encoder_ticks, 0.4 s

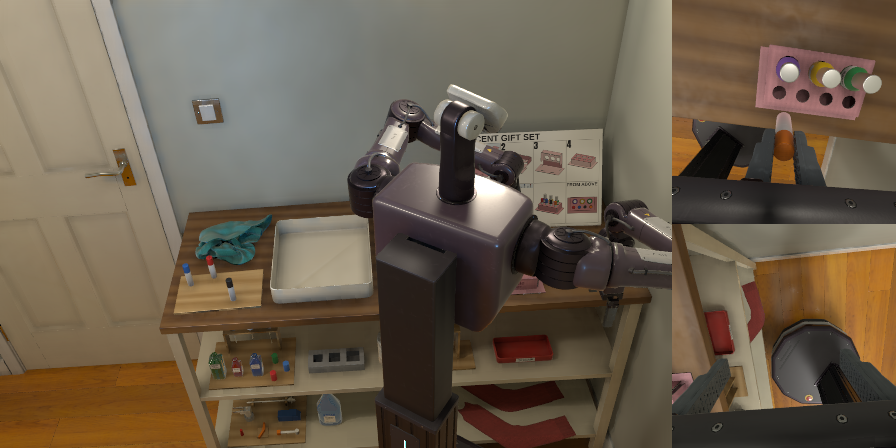R joints 79 67 -96 124 -79 -12 20, 359 -259 144, 0 0 -100, -81 -58 -1, 110. L joints 93 20 -108 105 -72 -2 33, 403 35 149, 0 -1 -100, 63 -78 1, 17. Torso joints 811. Base. Camera -945 -507 1440, 60 50 -63, 58 -81 -9
2949,2812,958,3457,1152,1906,2276,110,3103,2275,818,3246,1228,2023,2429,17,811,0,0,2048

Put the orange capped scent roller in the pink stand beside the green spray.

2947,2811,956,3456,1155,1903,2276,110,3103,2099,772,2973,1267,2115,2321,9,813,0,0,2048
